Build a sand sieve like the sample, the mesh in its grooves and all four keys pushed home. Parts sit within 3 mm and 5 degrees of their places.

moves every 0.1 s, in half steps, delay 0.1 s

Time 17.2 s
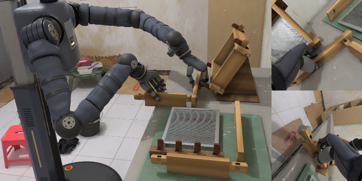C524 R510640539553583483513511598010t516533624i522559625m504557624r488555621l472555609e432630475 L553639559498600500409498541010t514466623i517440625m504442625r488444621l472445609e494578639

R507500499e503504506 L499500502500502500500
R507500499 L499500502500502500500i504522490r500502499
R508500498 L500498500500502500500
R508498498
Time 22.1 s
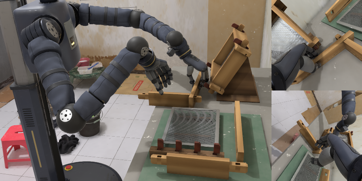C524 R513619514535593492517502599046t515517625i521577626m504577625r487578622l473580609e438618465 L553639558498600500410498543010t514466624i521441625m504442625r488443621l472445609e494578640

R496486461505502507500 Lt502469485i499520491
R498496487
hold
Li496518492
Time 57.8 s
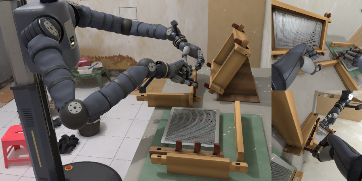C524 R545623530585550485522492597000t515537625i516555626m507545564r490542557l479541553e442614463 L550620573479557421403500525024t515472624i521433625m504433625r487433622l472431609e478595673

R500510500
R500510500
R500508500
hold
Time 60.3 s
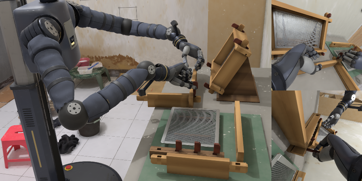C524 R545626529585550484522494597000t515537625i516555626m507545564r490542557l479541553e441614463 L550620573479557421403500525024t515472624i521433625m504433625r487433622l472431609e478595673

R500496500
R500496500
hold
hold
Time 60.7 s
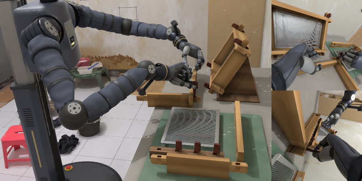C524 R545625529585550484522494597000t516537625i516555626m507545564r490542557l479541553e441614463 L550620573479557421403500525024t515472624i521433625m504433625r487433622l472431609e478595673

hold
R502500501500498500500
hold
R500500500500498500500
R500500500500496500500
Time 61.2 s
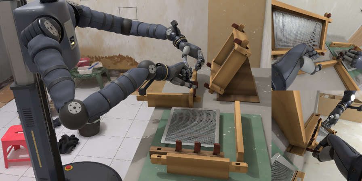C524 R545625530585550485521494598000t516537625i516555626m507545564r490542557l479541553e441614463 L550620573479557421403500525024t515472624i521433625m504433625r487433622l472431609e478595673

R500502500
hold
R498506499
hold
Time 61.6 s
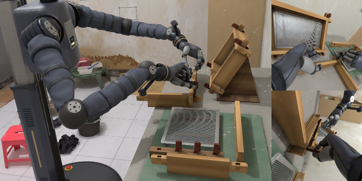C524 R545625530585550486519494598000t516537625i516555626m507545564r490542557l479541553e441613462 L550620573479557421403500525024t515472624i521433625m504433625r487433622l472431609e478595673

R500504500
hold
hold
hold
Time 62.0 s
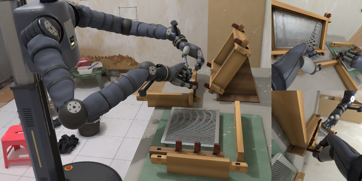C524 R545626530585550486519494598000t515537625i516555626m507545564r490542557l479541553e441613462 L550620573479557421403500525024t515472624i521433625m504433625r487433622l472431609e478595673

hold
R497504501
hold
hold
hold
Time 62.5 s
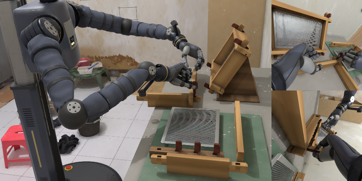C524 R545626530585550486519494598000t515538625i516556626m507545564r490542557l479541553e441613462 L550620573479557421403500525024t515472624i521433625m504433625r487433622l472431609e478595673

R501502498
R501502498497500501500
hold
hold
hold
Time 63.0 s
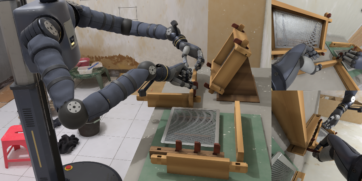C524 R545626529585550486519495598000t515537625i516556626m507545564r490542557l479541553e441613462 L550620573479557421403500525024t515472624i521433625m504433625r487433622l472431609e478595673

R502502501
R501500503
R499500502
R500498500
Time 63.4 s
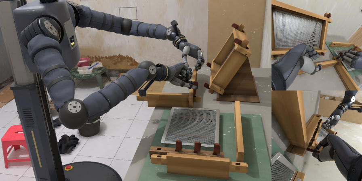C524 R545626530585550486519495598000t515537625i516555626m507545564r490542557l479541553e441613462 L550620573479557421403500525024t515472624i521433625m504433625r487433622l472431609e478595673

R501498498
hold
hold
hold
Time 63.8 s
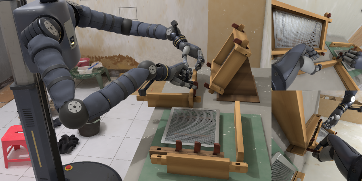C524 R545626530585550486519495598000t516537625i516555626m507545564r490542557l479541553e441613462 L550620573479557421403500525024t515472624i521433625m504433625r487433622l472431609e478595673

hold
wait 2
R499500497
hold
hold
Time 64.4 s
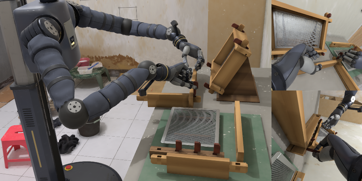C524 R545625529585550486519495598000t516537625i516555626m507545564r490542557l479541553e441613462 L550620573479557421403500525024t515472624i521433625m504433625r487433622l472431609e478595673

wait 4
R500502500
hold
R499504502
hold
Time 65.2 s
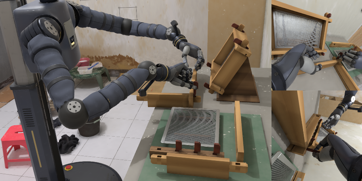C524 R545626529585550486519495598000t515537625i516555626m507545564r490542557l479541553e441613462 L550620573479557421403500525024t515472624i521433625m504433625r487433622l472431609e478595673

R500504500
hold
R500506500
hold
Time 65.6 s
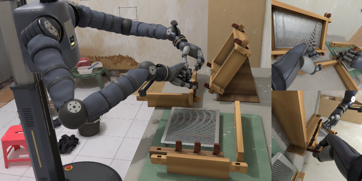C524 R545626529586550486519495598000t515538625i516556626m507545564r490542557l479541553e441613462 L550620573479557421403500525024t515472624i521433625m504433625r487433622l472431609e478595673

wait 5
R500502500
hold
R498502499
hold
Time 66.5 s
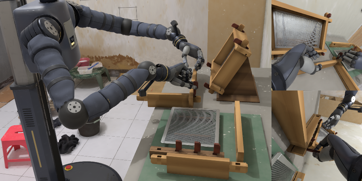C524 R545626530585550486519495598000t515538624i516556626m507545564r490542557l479541553e441613462 L550620573479557421403500525024t515472624i521433625m504433625r487433622l472431609e478595673

R498502499
hold
R500502500
hold
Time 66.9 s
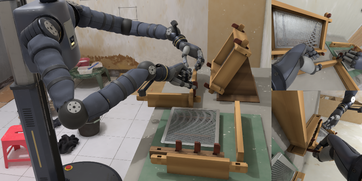C524 R545626530585550486519495598000t515538625i516556626m507545564r490542557l479541553e441613462 L550620573479557421403500525024t515472624i521433625m504433625r487433622l472431609e478595673

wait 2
R500500500
hold
R499500502
hold
R500500500
hold
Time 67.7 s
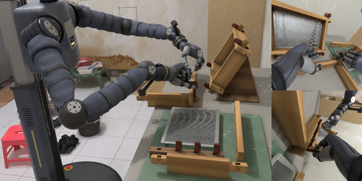C524 R545626530585550486519495598000t515538625i516556626m507545564r490542557l479541553e441613462 L550620573479557421403500525024t515472624i521433625m504433625r487433622l472431609e478595673

hold
hold
R501498498
hold
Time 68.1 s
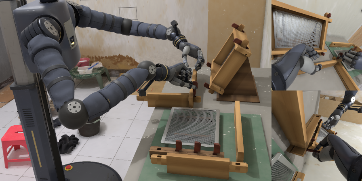C524 R545626530585550486519495598000t515538625i516555626m507545564r490542557l479541553e441613462 L550620573479557421403500525024t515472624i521433625m504433625r487433622l472431609e478595673

hold
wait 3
R500500500
R498502499
hold
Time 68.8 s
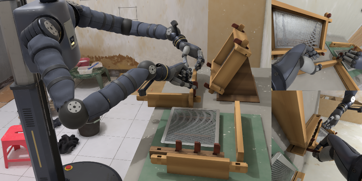C524 R545626529585550486519495598000t515537625i516555626m507545564r490542557l479541553e441613462 L550620573479557421403500525024t515472624i521433625m504433625r487433622l472431609e478595673

R498502499
R501502498
R501504498
R501504498
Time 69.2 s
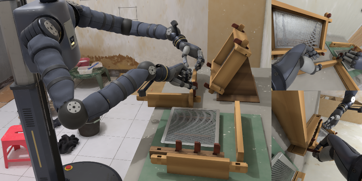C524 R545626529585550486519495598000t516537625i516555626m507545564r490542557l479541553e441613462 L550620573479557421403500525024t515472624i521433625m504433625r487433622l472431609e478595673

hold
hold
hold
R500502500
R500506500
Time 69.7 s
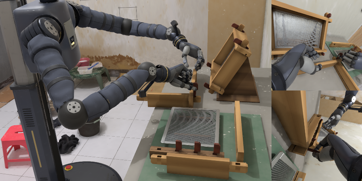C524 R545627529585550486519495598000t516537625i516555626m507545564r490542557l479541553e441613462 L550620573479557421403500525024t515472624i521433625m504433625r487433622l472431609e478595673

R499506502
R499506502
R500506500
R502506501
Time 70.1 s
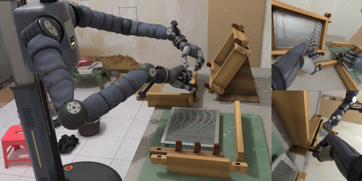C524 R545628529585550486519495598000t516537625i516555626m507545564r490542557l479541553e441613462 L550620573479557421403500525024t515472624i521433625m504433625r487433622l472431609e478595673

R501504503
R501504503
R500504500
R498506499
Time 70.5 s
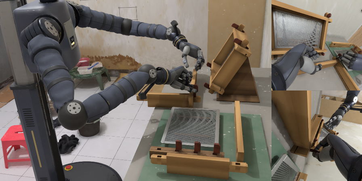C524 R545629529585550486519495598000t516537625i516555626m507545564r490542557l479541553e441614462 L550620573479557421403500525024t515472624i521433625m504433625r487433622l472431609e478595673

R498506499
R500506500
hold
R499502502
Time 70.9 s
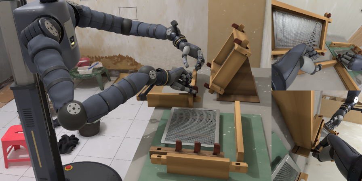C524 R545631529585550486519495598000t516537625i516555626m507545564r490542557l479541553e440614463 L550620573479557421403500525024t515472624i521433625m504433625r487433622l472431609e478595673

Rt501508498
hold
Rt500506498i501492497
Rt500502499i500498499
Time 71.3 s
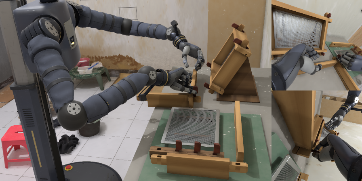C524 R545631530585550486519495598000t516537625i516555626m507545564r490542557l479541553e440615463 L550620573479557421403500525024t515472624i521433625m504433625r487433622l472431609e478595673

Rt500499500i500501500
Rt501498500i500503500
Rt500497500i499503500
Rt500496500i499504500
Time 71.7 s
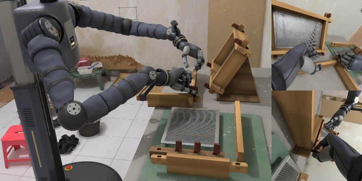C524 R545631530585550486519495598000t515535625i516557626m507545564r490542557l479541553e440615463 L550620573479557421403500525024t515472624i521433625m504433625r487433622l472431609e478595673

Rt500495500i499507500m500500502r500499504l500499502
Rt500497500i500505500m500497505
Ri500503499l500499505
Ri500500499m500499504r500500502
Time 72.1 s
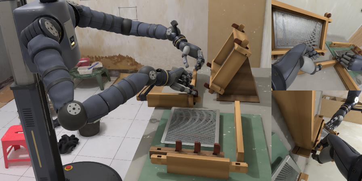C524 R545631530585550486519495598008t515530625i515563626m507543568r490541561l478540555e440615463 L550620573479557421403500525024t515472624i521433625m504433625r487433622l472431609e478595673

Rr500500502l501500504
Rm500500502r500500502
Rm500500502r500500502
Rm500500502r500500502
hold
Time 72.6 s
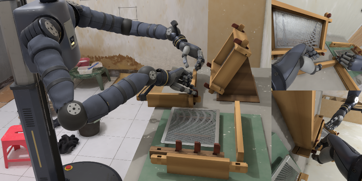C524 R545631530585550486519495598007t515530625i515563625m507542573r490541565l479540559e440615463 L550620573479557421403500525024t515472624i521433625m504433625r487433622l472431609e478595673

Rm499501502r500499501
R498500499r500499501
Re496504500
R498500499
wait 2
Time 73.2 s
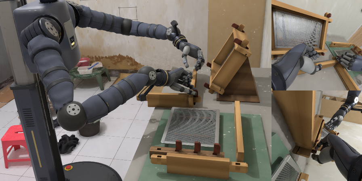C524 R545631529585550486519495598008t515530625i515563625m506543574r490540566l479540559e440615463 L550620573479557421403500525024t515472624i521433625m504433625r487433622l472431609e478595673

Rt499506499i500497500
Ri500496500
Rt500506500
Rt500504500i500496500
Rt500504500i500496500
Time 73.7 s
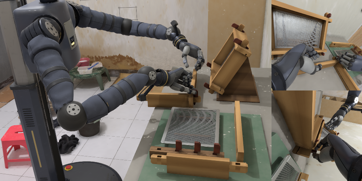C524 R545631529585550486519495598000t515536624i516559625m506543574r490540566l479540559e440615463 L550620573479557421403500525024t515472624i521433625m504433625r487433622l472431609e478595673

Rt500504500i500496500
Rt501503499i501497499
Rt502511496i502490496m500500498r500500498l500500498
Rt502518493i503483493m501500497r500500497
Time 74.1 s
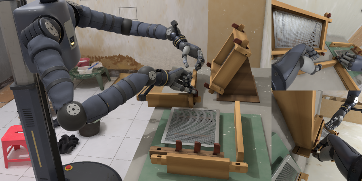C524 R545631529585550486519495598000t515538625i516557626m506543574r490540566l479540559e440615463 L550620573479557421403500525024t515472624i521433625m504433625r487433622l472431609e478595673

Rt502519492i503482492r500500497l500500497
Rt502519492i503482492m500500497r500500497
Rm500500497r500500497l501501498
Rm500500497r500500497l501501498
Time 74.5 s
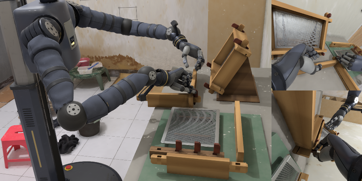C524 R545631529585550486519495598000t515539624i516556625m506543570r490540562l479540556e440615463 L550620573479557421403500525024t515472624i521433625m504433625r487433622l472431609e478595673

Rm500500497r500500497l500501498
hold
Rm500500497r500501498l500500498
hold
R497502501m500500497r500501498l500501498
hold
R500504500
